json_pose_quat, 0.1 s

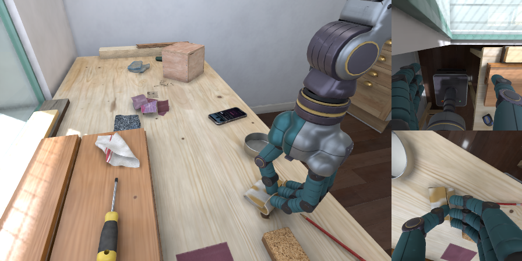R 4 -614 41, 0 0 -100, -45 89 0, 0, tips 0 -34 232, 37 -6 220, 0 -9 216, -37 -6 220. L 646 -91 237, 0 0 -100, 0 -100 0, 202, tips 0 120 232, 37 -117 234, 0 -117 234, -37 -117 234. Camera 317 -334 480, -22 -79 -58, -97 26 2
{"right": {"position": [0.004, -0.614, 0.041], "rotation": [0.001, -0.231, 0.973, 0.001], "gripper": 0.000, "thumb": [0.000, -0.034, 0.232], "index": [0.037, -0.006, 0.220], "middle": [0.000, -0.009, 0.216], "ring": [-0.037, -0.006, 0.220]}, "left": {"position": [0.646, -0.091, 0.237], "rotation": [0.001, -1.000, 0.000, 0.001], "gripper": 0.202, "thumb": [0.000, 0.120, 0.232], "index": [0.037, -0.117, 0.234], "middle": [0.000, -0.117, 0.234], "ring": [-0.037, -0.117, 0.234]}}

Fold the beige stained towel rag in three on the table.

{"right": {"position": [0.009, -0.625, 0.044], "rotation": [0.001, -0.231, 0.973, 0.002], "thumb": [0.000, -0.032, 0.232], "index": [0.037, -0.007, 0.220], "middle": [0.000, -0.014, 0.213], "ring": [-0.037, -0.007, 0.220]}, "left": {"rotation": [0.000, -1.000, 0.000, 0.000]}}
